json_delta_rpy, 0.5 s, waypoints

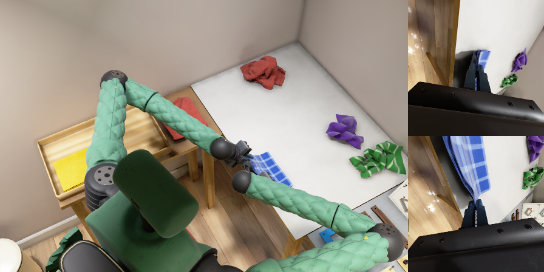R 597 -35 71, 60 -21 -77, 73 -26 63, 4. L 653 121 69, 60 -22 -77, 73 -26 64, 4. Base. Camera -155 -438 1620, 40 41 -82, 68 -74 -4

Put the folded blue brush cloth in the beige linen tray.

{"right": {"position": {"x": 44.8, "y": -17.9, "z": 139.4}, "rotation": {"roll": 9.2, "pitch": 24.2, "yaw": 2.0}, "grip": 0.01}, "left": {"position": {"x": 45.6, "y": -17.2, "z": 140.8}, "rotation": {"roll": 9.8, "pitch": 24.4, "yaw": 2.1}, "grip": 0.01}, "base": {"forward": 0.1, "left": 0.0, "turn_left": 0.0}}
